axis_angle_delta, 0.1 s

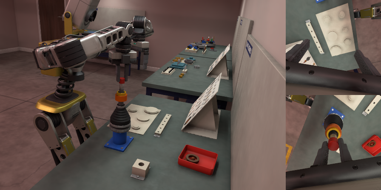R 349 -107 331, 0 0 -100, 71 71 0, 25. L 338 109 352, 0 0 -100, -86 50 0, 110. Base. Camera 745 -1009 632, -29 89 -35, 94 33 7

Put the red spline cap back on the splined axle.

right position: -0.1 0.0 -0.8; gripper: 0.0
left position: 0.0 0.0 0.0
base: 0.0 0.0 0.0
